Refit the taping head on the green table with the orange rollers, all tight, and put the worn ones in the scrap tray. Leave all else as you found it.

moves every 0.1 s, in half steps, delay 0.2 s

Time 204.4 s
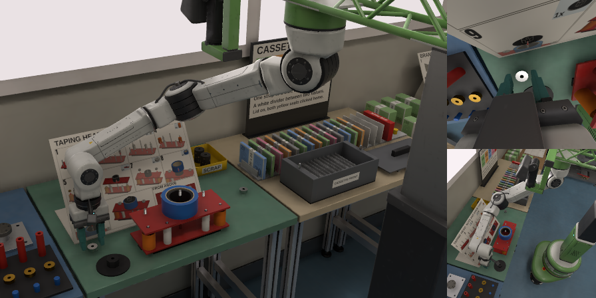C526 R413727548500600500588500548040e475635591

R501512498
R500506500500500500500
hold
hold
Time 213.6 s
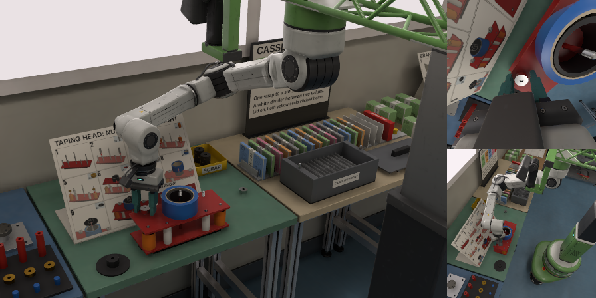C526 R448707563500600501600500497036e499627624

R500498500500378500500
R500498500500380500500
R500498500500380500500e484470498
R500500500500380500500
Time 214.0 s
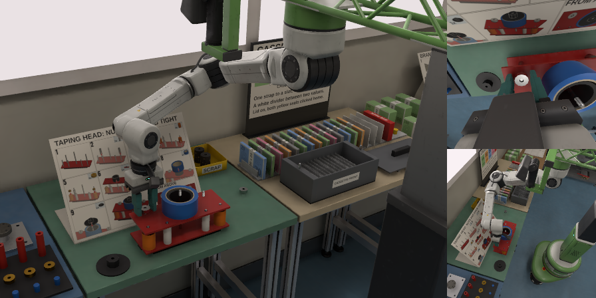C526 R448707563500600500566500575036e495619624

R501500498500382500464
R500498500500418500500
R500498500500464500500
hold
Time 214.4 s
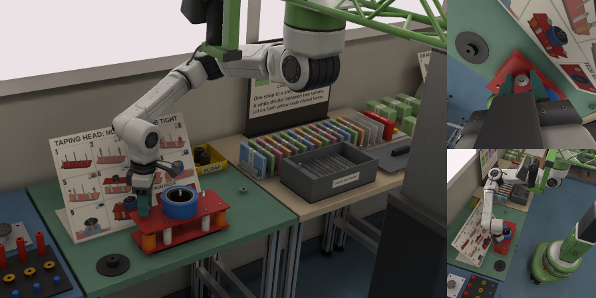C526 R448707563500600500489500599036e492614624

hold
hold
R501500498500504500500
R501500498500540500500
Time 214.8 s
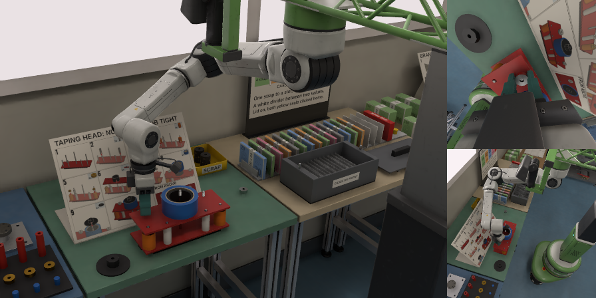C526 R448707563500600500481500598026e492613624

R501500498500586500500e513528502
R501500498498614499500
R501500498498620499500
R501500498500622500500
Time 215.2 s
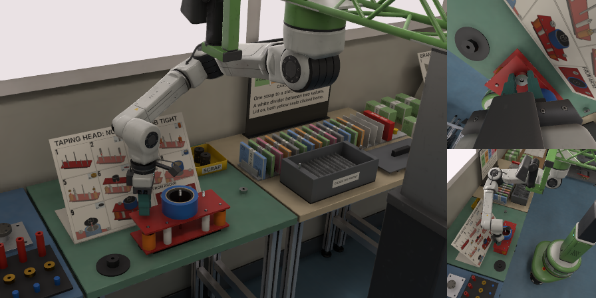C526 R448707563500600500521500598026e494618624

R501500498500622500500
R501500498500622500500e523544499
R501500498500622500500
R501500498500624500500
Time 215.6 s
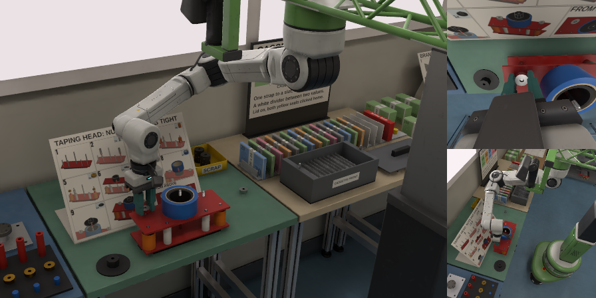C526 R448707563500600501588500548026e498624624

R501500498499624502500
R501500498499622502500
R501500498500622500500e526548491
R500500500500622500500
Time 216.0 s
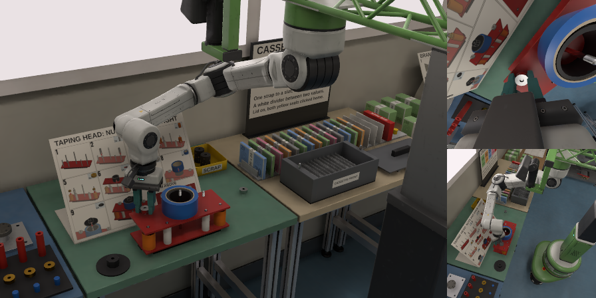C526 R448707563500600500593500463026e502632623

R500500500499622502500
R500500500499622502500
R500500500500622500500e528554478
R500500500500622500500
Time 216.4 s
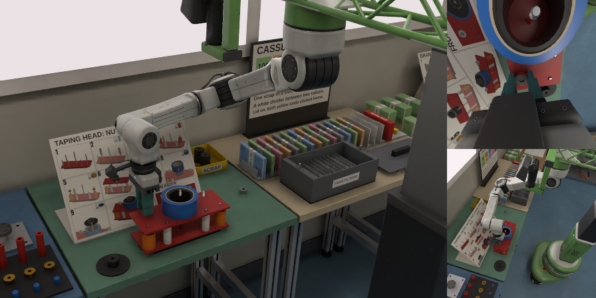C526 R448707563500600500531500405026e507642621

R500500500500622500500
R500500500500622500500
R500500500500620500500e525554464
R500500500500620500500
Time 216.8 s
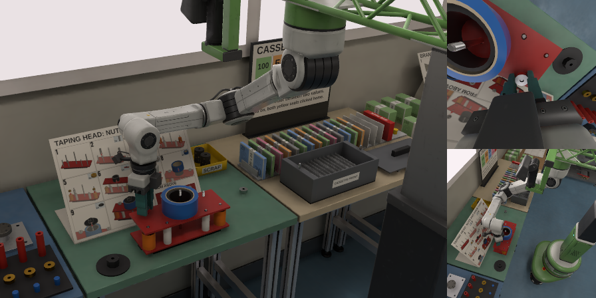C526 R448707563500600500447500415026e512653615

R500500500500620500500
R500500500500622500500
R500500500500618500510
R500500500500582500500
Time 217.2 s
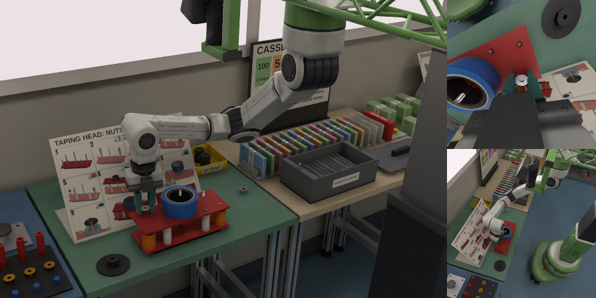C526 R448707563500600500401500486026e517663606

R500500500500536500500
hold
hold
hold
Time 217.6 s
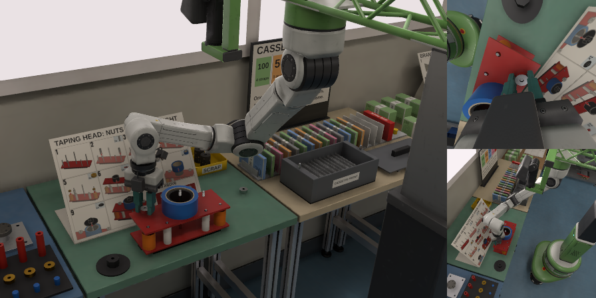C526 R448707563500600500406500534029e519667602

hold
hold
R501500498500450500500
R501500498500402500500e485466538
R500498500500382500500
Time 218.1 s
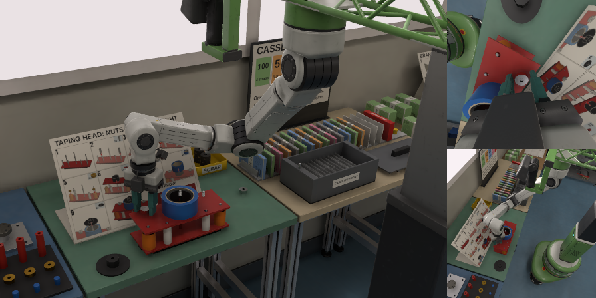C526 R448708563500600500405500530036e518666604

R500498500500380500500
R500498500500380500500
R500500500500380500500e479452537
R500500500498380499500
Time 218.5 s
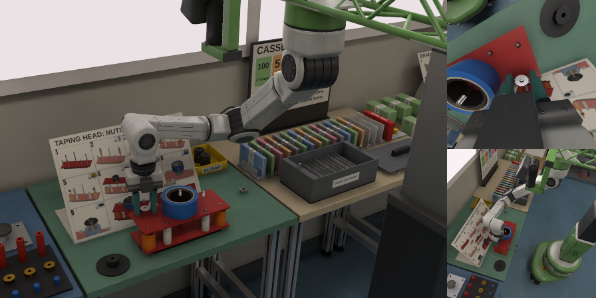C526 R448708563500600501414500449036e513656613

R500500500498378499500
R500498500500378500500
R501498498500380500500e479454522
R500498500498380499500
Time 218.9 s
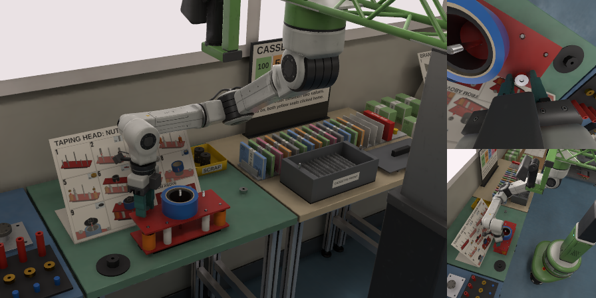C526 R448708563500600501485501401036e508645620

R500500500498380499500
R500500500500380500500
R501500498500380500500e480460511
R500498500498380499500
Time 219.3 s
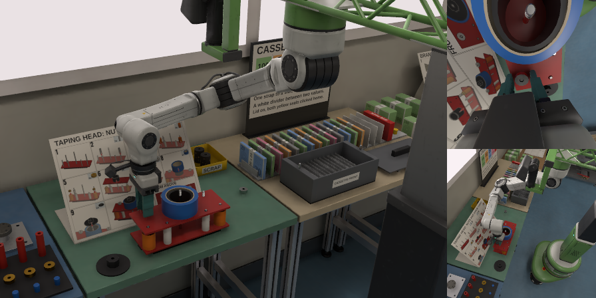C526 R448708563500600500565500424036e503635623

R500498500498380499500
R500498500500378500500
R501500498500378500500e483464503
R500498500500380500500
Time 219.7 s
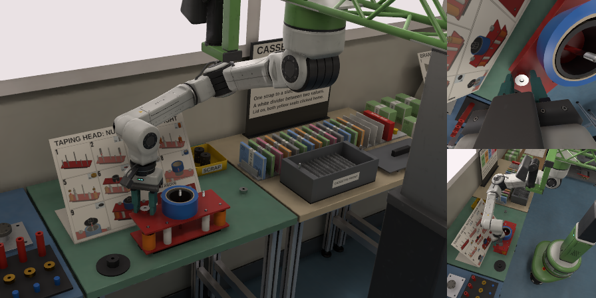C526 R448708563500600500600500501036e498626624

R500500503500380500500
R500500500498380499500e484472498
R501498498498380499500
R501498498500378500500
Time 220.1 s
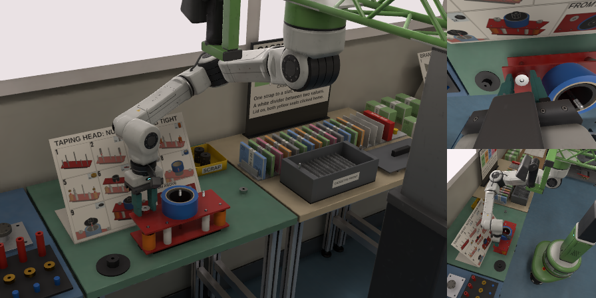C526 R448708563500600500563500578036e495619624

R500498500500386500464
R500500500500428500500
R500500500500472500500
hold
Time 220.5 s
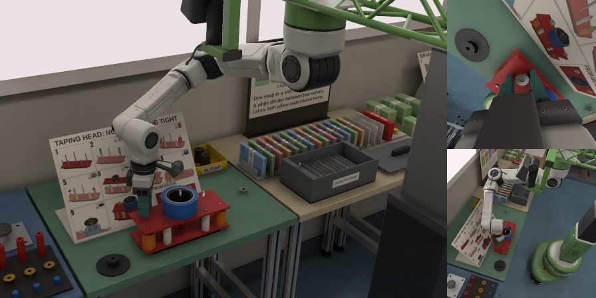C526 R448708563500600500487500599036e492613623

hold
hold
hold
hold
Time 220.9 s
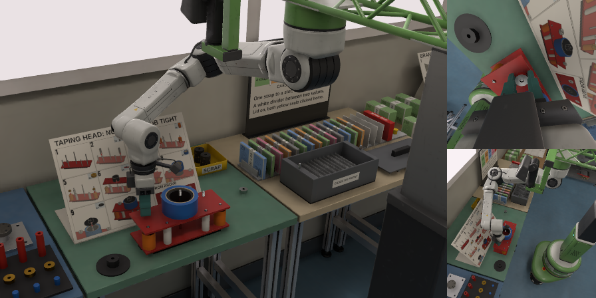C526 R448708563500600500481500598026e492613623

R501498498500508500500
R501498498500548500500
R501500498500594500500e515530503
R501500498500616500500
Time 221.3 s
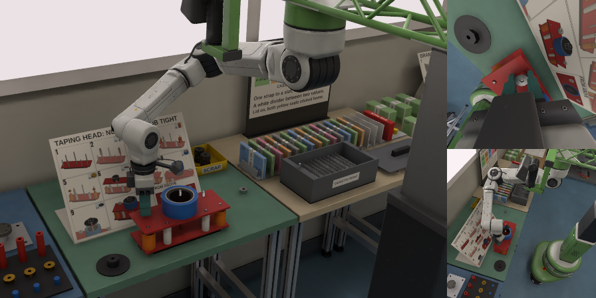C526 R448708563500600500495500600026e492614624

R501500498500622500500
R501500498500622500500
R501500498500622500500
R501500498500622500500e522540501
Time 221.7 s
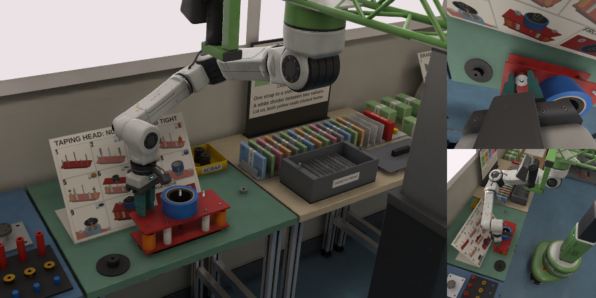C526 R448708563500600500571500570026e495621624

R501500498500622500500
R501500498500622500500
R501500498500624500500e523544495
R501498498500624500500
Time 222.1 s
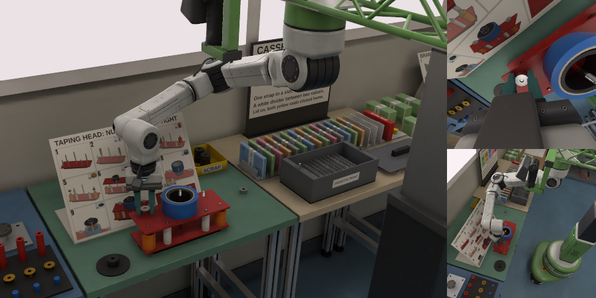C526 R448708563500600500600500491026e499628624

R500498500500622500500
R500498500500622500500e525548489
R500498500500622500500
R500498500500622500500
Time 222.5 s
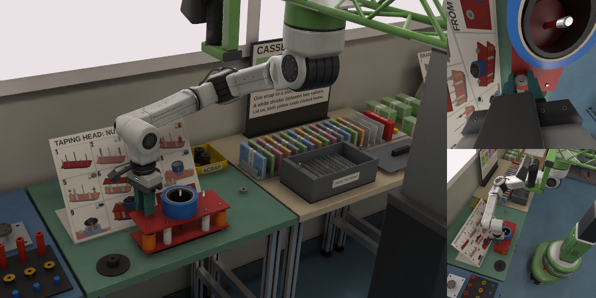C526 R448708563500600500557500418026e504638622

R500498500500622500500
R500498500500622500500e527552475
R500498500500622500500
R500498500500622500500
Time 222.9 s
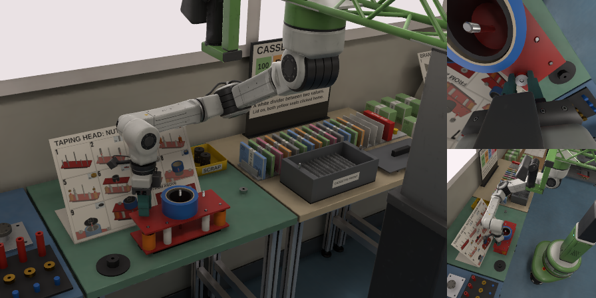C526 R448708563500600500473500404026e510648618

R500498500500620500500
R500498500500620500500e525554461
R500498500500622500500
R500498500500622500500
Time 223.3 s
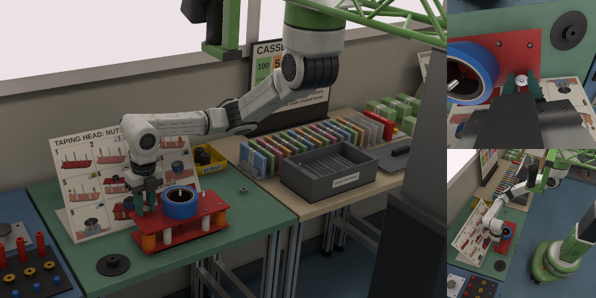C526 R448708563500600500409500459026e515658611

R500498500500612500510
R500498500500572500500
R500498500500528500500
hold
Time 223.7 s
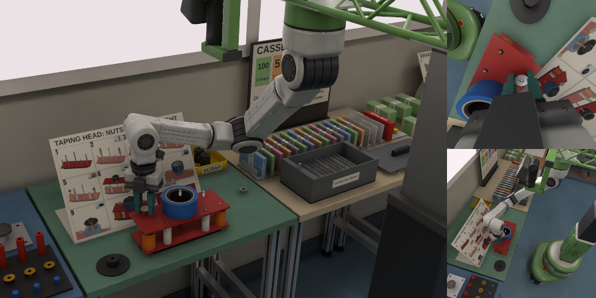C526 R448708563500600500405500531026e519667603

hold
R501500498
R501500498500492500500
R501500498500452500500
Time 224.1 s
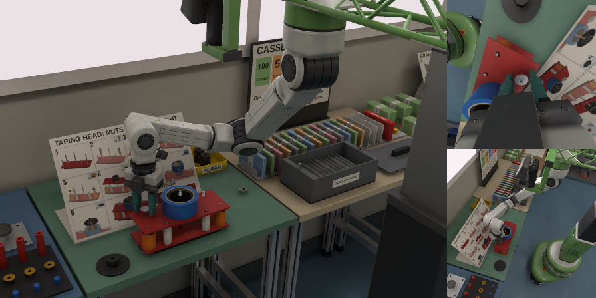C526 R448708563500600500406500533036e519667603

R500500500500408500500
R500500500500384500500e480456542
R500500500500380500500
R501500498500378500500
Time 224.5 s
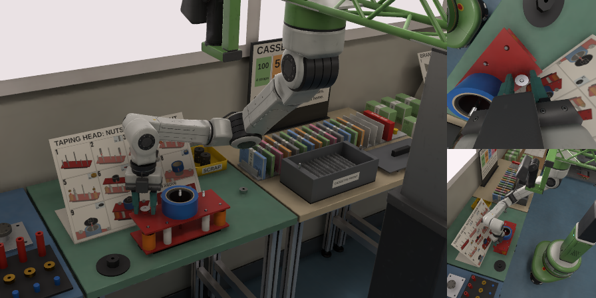C526 R448708563500600500402500479036e516661609

R500498500500378500500
R500498500500380500500e477450533
R500498500498380499500
R501500498498380499500
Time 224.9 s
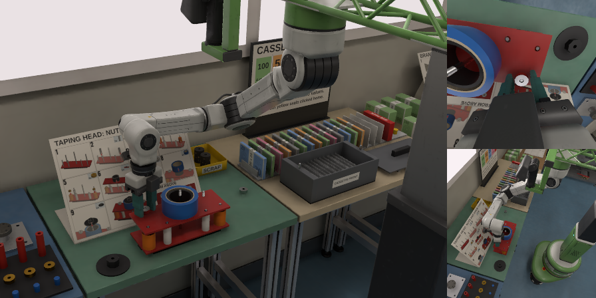C526 R448708563500600501453501412036e511650617

R500500500500380500500e478452521
R500500500500380500500
R500498500500380500500
R500498500498380499500e480456515
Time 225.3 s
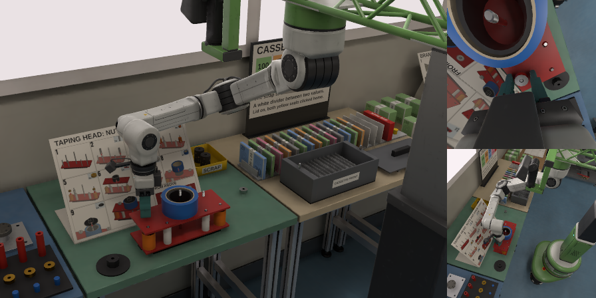C526 R448708563500600501538501407036e505639621

R500498500498378499500
R500500500500378500500
R500498500500380500500e481462506
R501498498498380499500
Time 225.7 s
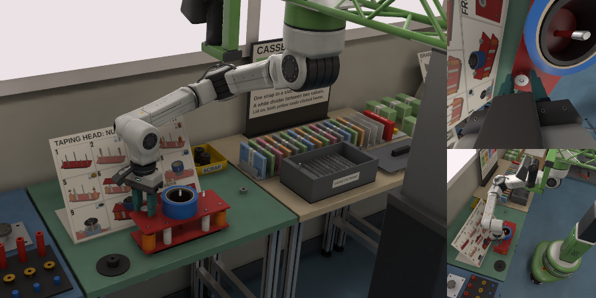C526 R448708563500600501595500470036e500630624

R501500498498380499500
R500500500500380500500
R500500500500380500500
R500498500500378500500e484470498
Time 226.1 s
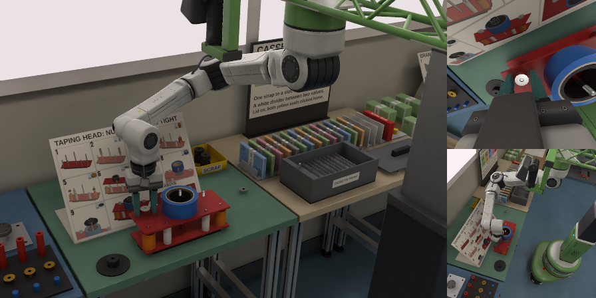C526 R448708563500600500585500553036e496622624

R502498501500378500500
R502498501500380500500
R500500500500388500464
R500500497500428500500
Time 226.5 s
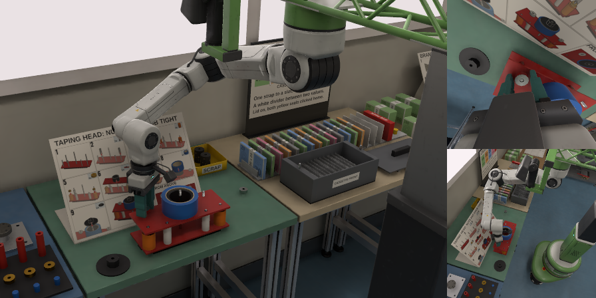C526 R448708563500600500514500599036e493615624

R500500500500472500500
hold
hold
hold
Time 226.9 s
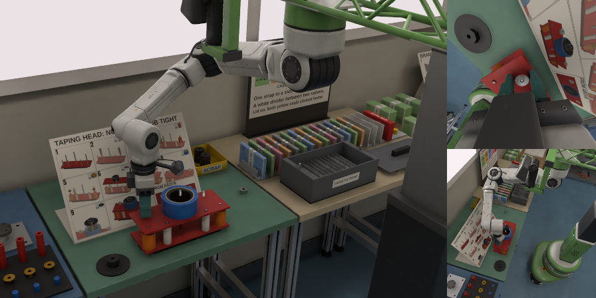C526 R448708563500600500482500598029e491613623

hold
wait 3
R501498498500548500500e509518501
R501498498500596500500
R501498498500618500500
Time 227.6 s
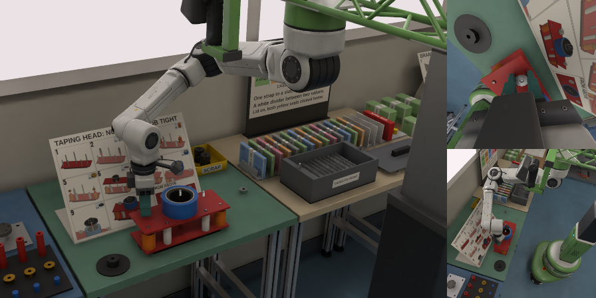C526 R448708563500600500485500599026e492614624

R501498498498622499500
R501498498498622499500
R501498498500622500500e520538502
R501498498500620500500
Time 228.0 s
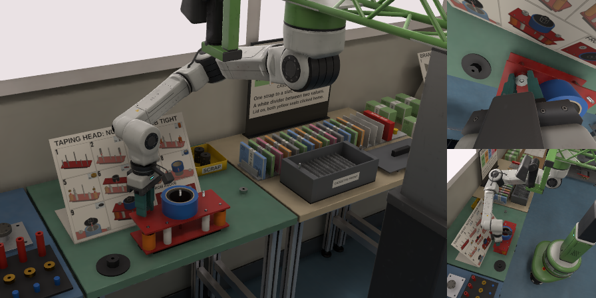C526 R448708563500600500564500577026e495620624

R501498498500622500500
R501498498500622500500
R501498498499622502500e525544496
R501498498499620502500
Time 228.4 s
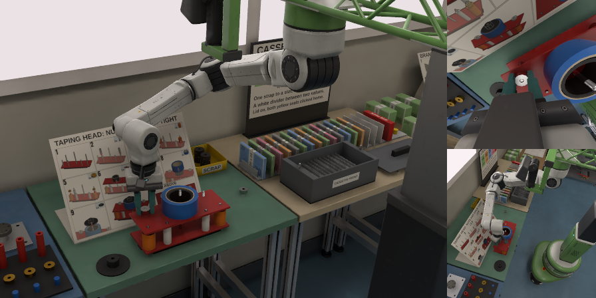C526 R448708563500600501600500501026e499628624

R500498500499620502500
R500498500500622500500
R501498498500622500500e526550487
R501498498500622500500
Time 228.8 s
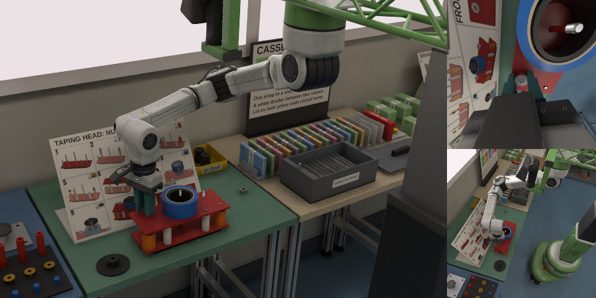C526 R448708563500600500565500424026e504637622

R500498500500620500500
R500498500500620500500
R500498500500622500500e529554474
R500498500500622500500
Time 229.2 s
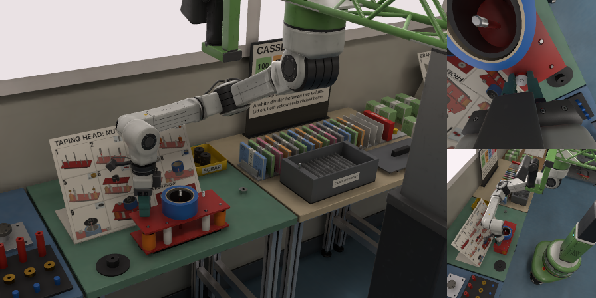C526 R448708563500600500484500401026e509647619

R500498500500620500500
R500498500500620500500
R500498500500622500500e526554457
R500498500500622500500
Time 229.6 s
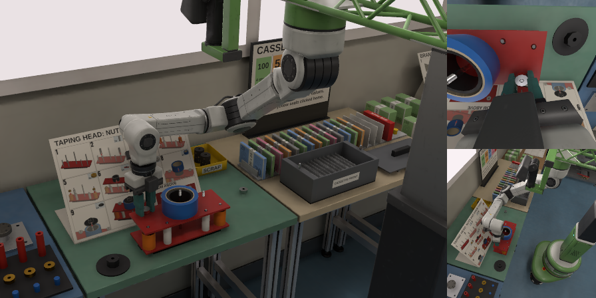C526 R448708563500600500414500449026e514657612

R500498500500612500510
R500498500500572500500
R500498500500528500500
hold
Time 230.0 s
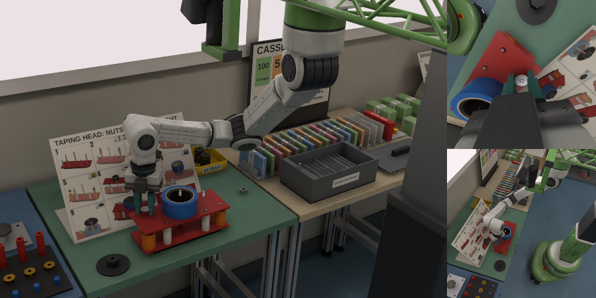C526 R448708563500600500404500528026e518666603

hold
hold
R501500498500492500500
R501500498500452500500
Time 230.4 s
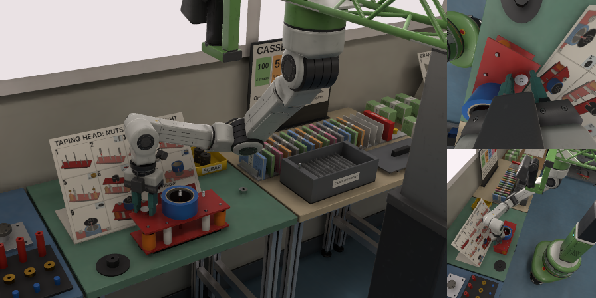C526 R448708563500600500406500533036e519667603

R500500500500408500500
R500500500500384500500
R501498498500380500500
R500498500500380500500e479452537
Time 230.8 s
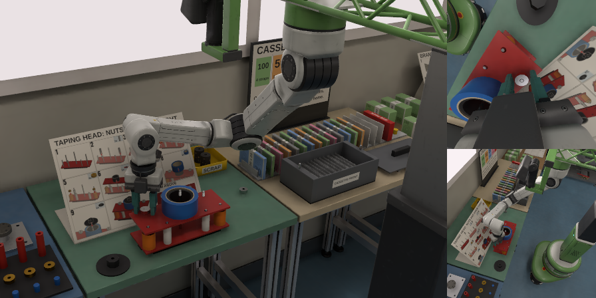C526 R448708563500600500401500490036e515660610

R500500500500380500500
R500500500500378500500
R500498500500378500500
R500498500498380499500e478454524
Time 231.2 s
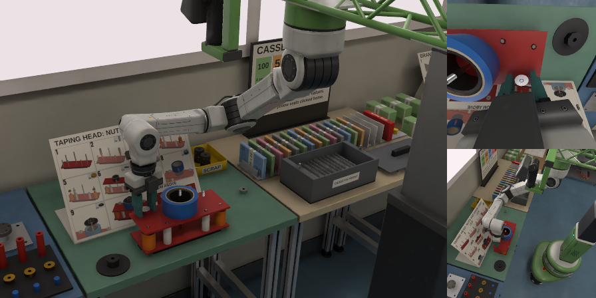C526 R448708563500600501444501417036e510649617

R501500498498380499500
R500500500500380500500
R500498500500380500500
R500498500498380499500e479456512
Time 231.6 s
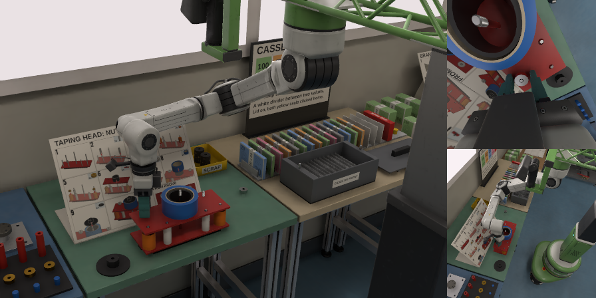C526 R448708563500600500528500404036e505639622

R502500501498380499500
R502500501500380500500
R500498500500378500500e481462506
R500498500500378500500
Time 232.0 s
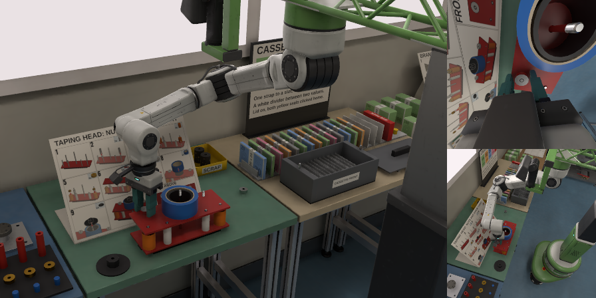C526 R448708563500600500591500459036e500629624

R501500498500380500500
R501498498500380500500
R500498500498380499500e482470497
R500498500498380499500
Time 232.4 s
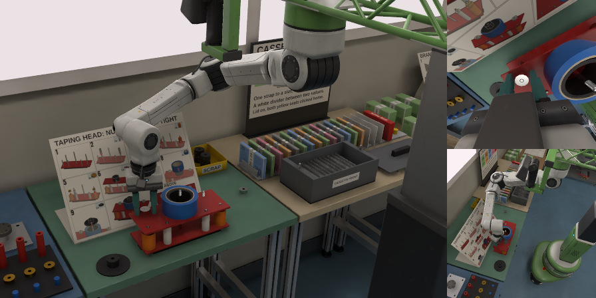C526 R448708563500600500590500543036e496621624

R500500500500378500500
R500500500500378500500
R500500500500388500464
R500500500500428500500
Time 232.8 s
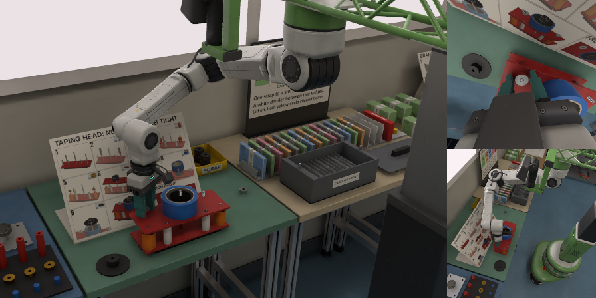C526 R448708563500600500524500597036e492615624

R500498500500472500500
hold
R500498500500500500500
hold
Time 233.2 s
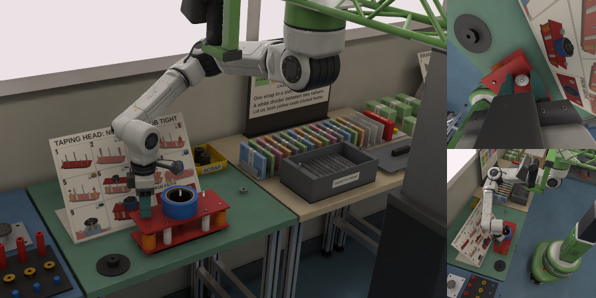C526 R448708563500600500482500598028e491612623

hold
hold
R501500498500544500500e509516504
R501500498500588500500
R501500498500608500500
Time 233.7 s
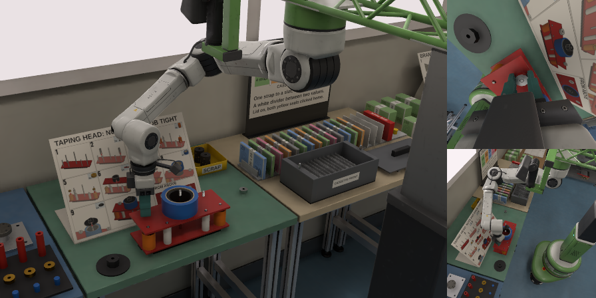C526 R448708563500600500484500599026e492614623

R501500498500610500500
R501500498500610500500e518532503
R501500498500610500500
R501500498500610500500
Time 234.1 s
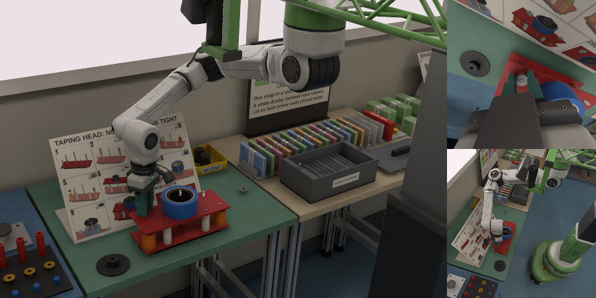C526 R448708563500600500557500582026e495619624

R501500498500610500500
R501500498500610500500e520538499
R501500498500610500500
R501500498500610500500
